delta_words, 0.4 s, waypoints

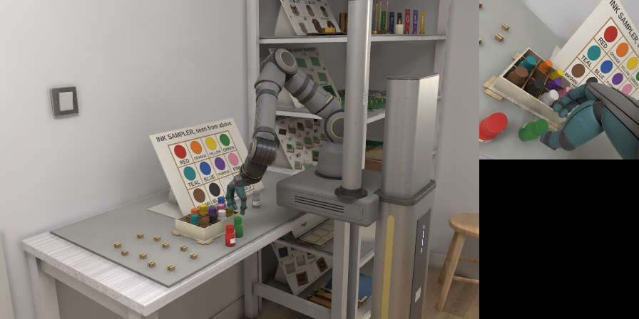R -16 467 1237, 1 100 0, -58 0 81, 34, tips 12 16 104, 18 63 105, 4 63 105. Base. Camera 559, -1 25 97, 100 2 0

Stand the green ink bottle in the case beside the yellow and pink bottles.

R down 3 near 3 tipaway 0t500501500i500499500m500500500 B500500500
